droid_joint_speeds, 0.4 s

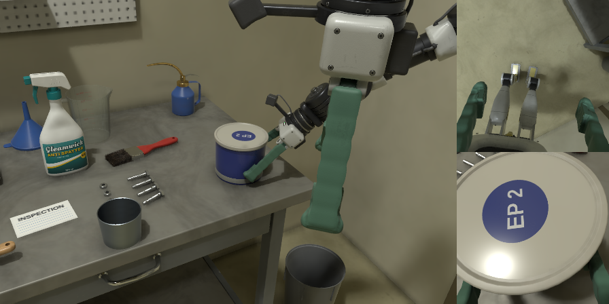R joints 63 93 -73 100 -13 1 84, 532 -633 36, 66 13 -74, 19 -98 0, 124. L joints 170 -2 -96 103 -65 50 -155, 350 -55 398, 0 0 -100, 0 -100 0, 124. Torso joints 480. Camera 364 306 627, 20 -84 -51, -96 -26 4

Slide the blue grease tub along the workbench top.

[-0.02, 0.06, -0.02, 0.05, 0.04, 0.01, 0.01, 0.00, 0.00, 0.00, 0.01, 0.01, 0.00, 0.00, 0.01, 0.00, 0.000]
